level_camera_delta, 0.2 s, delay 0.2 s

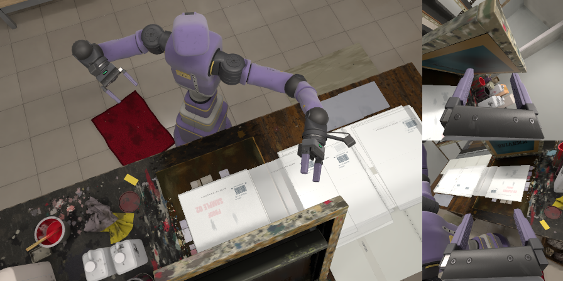R -280 863 450, 69 43 -58, -70 20 -68, 68. L 278 806 164, -23 -6 -97, -67 -72 20, 62. Camera 1325, 0 95 31, 100 0 0

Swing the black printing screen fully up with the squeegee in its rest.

R500500499500500500500 L506517542505506499506
